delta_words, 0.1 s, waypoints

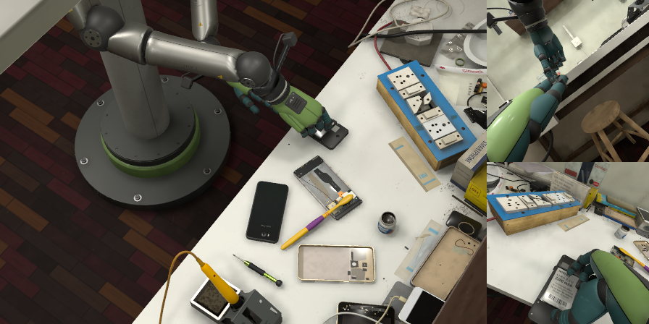R 80 1332 924, 17 95 26, 80 2 -60, 42, tips 15 8 124, 15 85 125, 6 44 74, -10 40 66, -22 39 60. L -26 1441 1014, 51 71 -48, -51 70 50, 29, tips 55 -104 74, 27 -143 97, 4 -153 102, -18 -145 98, -40 -123 85. Camera 2104, -5 85 52, 100 6 0

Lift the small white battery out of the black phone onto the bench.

R right 1 down 1 near 1 tipaway 0 close 1t500499500i500500500m500500500r500500499l500500500 L right 0t500500500i500499499m500500501r500500500l500500500
